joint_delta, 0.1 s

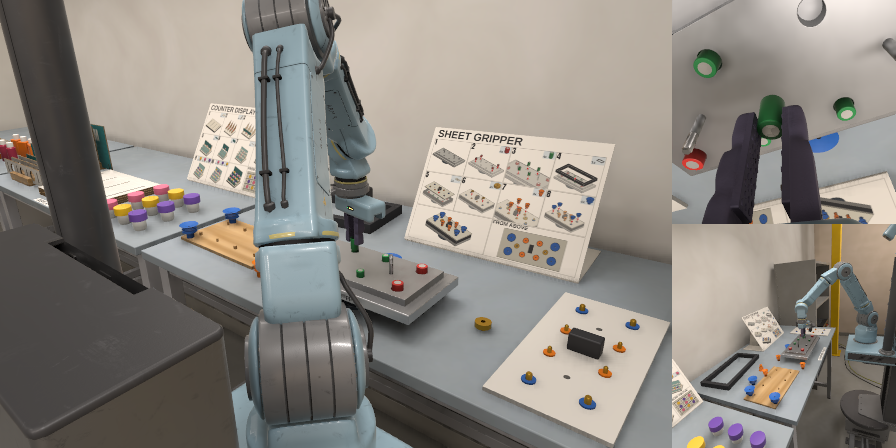R joints -48 30 -19 107 0 52 19, 463 271 981, 1 1 -100, 20 98 1, 15. Torso joints 529. Base. Camera -245 -325 1370, 69 62 -37, 66 -75 -4

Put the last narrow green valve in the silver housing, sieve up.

R455507508509506479544495
